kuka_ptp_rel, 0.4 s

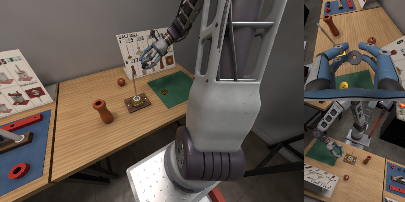R joints 30 25 106 49 81 -41, 781 -59 199, 10 80 -60, 98 -16 -6, 22, tips 18 -21 145, 18 17 144, -18 26 146, -18 -26 146. Torso joints 355. Camera 299 153 483, 57 -31 -76, -48 -88 0

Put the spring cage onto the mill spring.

PTP_REL {A1 -0.96, A2 -5.15, A3 2.34, A4 -0.99, A5 3.37, A6 -0.15}
GRIP(21.7)
